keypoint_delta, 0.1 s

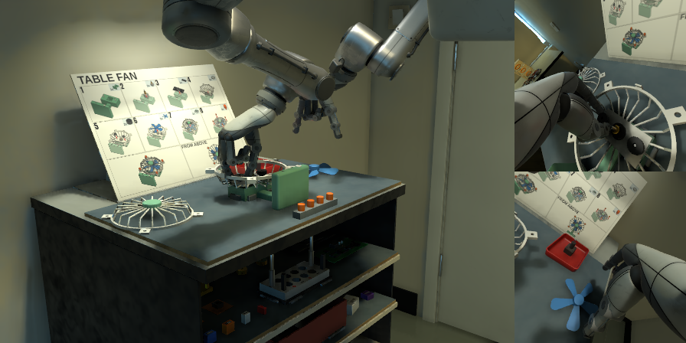R 137 233 1296, 0 100 0, -73 0 68, 73, tips 9 -10 133, 16 112 134, 7 47 80, -11 44 71. L -42 284 1094, 0 100 0, 94 0 33, 9, tips 16 -33 134, 16 -69 135, 6 -47 80, -11 -43 71. Camera 346, 0 25 97, 100 2 0

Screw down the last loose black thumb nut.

R500500500503500497497500503t500499499i500500500m500500500r500500500 L500500500496500498504500502t500501500i500504500m500500500r500500500
